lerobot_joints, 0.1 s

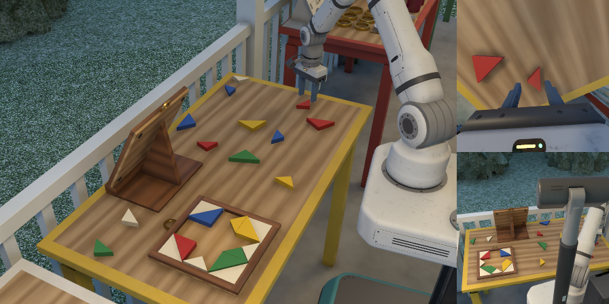R joints 47 42 101 0 38 -105, 435 -399 54, 0 0 -100, 85 -53 0, 49. Torso joints 505. Base. Camera 142 1140 960, 29 -75 -60, -94 -35 -1
{"j1.pos": 46.8, "j2.pos": 41.7, "j3.pos": 101.1, "j4.pos": 0.1, "j5.pos": 37.5, "j6.pos": -105.0, "grip.pos": 45, "t1.pos": 505.0, "forward.pos": 0.0, "left.pos": 0.0, "turn_left.pos": 0.0}

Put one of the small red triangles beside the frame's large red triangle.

{"j1.pos": 47.0, "j2.pos": 43.0, "j3.pos": 101.0, "j4.pos": 0.1, "j5.pos": 36.1, "j6.pos": -105.0, "grip.pos": 45, "t1.pos": 505.0, "forward.pos": 0.1, "left.pos": 0.0, "turn_left.pos": 0.0}
